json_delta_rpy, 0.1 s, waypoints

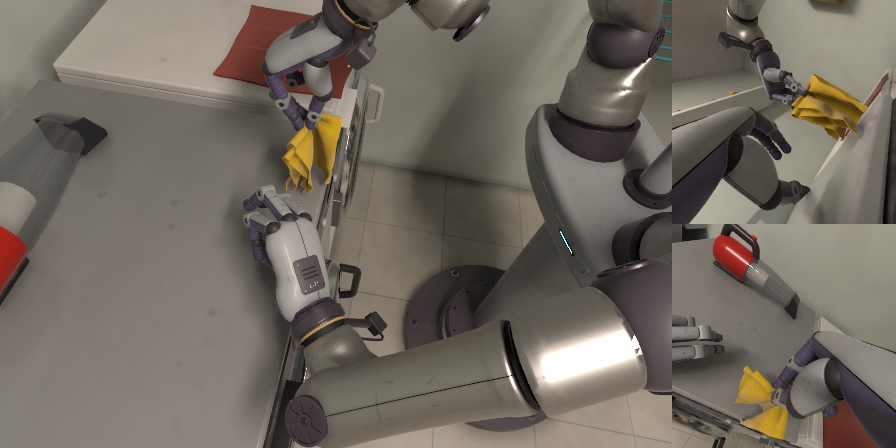R 589 -14 138, -10 3 -99, 93 -35 -11, 0, tips 18 42 137, 23 57 138, 5 54 137, -11 28 70. L 655 111 66, 57 -70 -44, 4 56 -83, 40, tips 17 -23 137, 25 -80 138, 5 -80 138, -11 -31 88. Camera 607 453 574, -9 -55 -83, -100 8 5

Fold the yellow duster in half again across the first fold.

{"right": {"position": {"x": 0.3, "y": 0.2, "z": -0.4}, "thumb": {"thumb_x": 4.0, "thumb_y": 40.0, "thumb_z": -21.0}, "index": {"index_x": -2.0, "index_y": -21.9, "index_z": -10.4}, "middle": {"middle_x": 0.0, "middle_y": -16.6, "middle_z": -10.2}, "ring": {"ring_x": 0.1, "ring_y": 0.3, "ring_z": -0.6}}, "left": {"rotation": {"roll": 0.0, "pitch": 0.1, "yaw": 0.7}, "thumb": {"thumb_x": 0.0, "thumb_y": 0.7, "thumb_z": -0.6}, "index": {"index_x": -0.1, "index_y": 0.0, "index_z": 0.0}, "middle": {"middle_x": 0.0, "middle_y": 0.0, "middle_z": -0.2}, "ring": {"ring_x": 0.0, "ring_y": 0.0, "ring_z": 0.1}}}
